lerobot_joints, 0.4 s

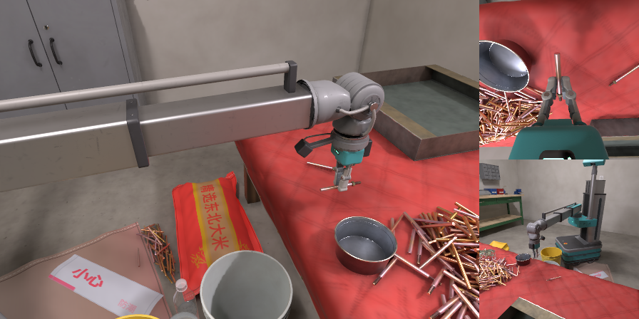R joints -49 267 246 0 -90 4, 707 745 91, 0 0 -100, -70 71 0, 7. Torso joints 236. Camera 816 193 516, -45 69 -56, 85 53 -3
{"j1.pos": -48.5, "j2.pos": 267.2, "j3.pos": 245.9, "j4.pos": 0.2, "j5.pos": -90.1, "j6.pos": 4.0, "grip.pos": 10, "t1.pos": 236.3}

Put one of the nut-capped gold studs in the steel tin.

{"j1.pos": -45.5, "j2.pos": 265.2, "j3.pos": 244.1, "j4.pos": 0.2, "j5.pos": -90.2, "j6.pos": 0.9, "grip.pos": 0, "t1.pos": 236.4}
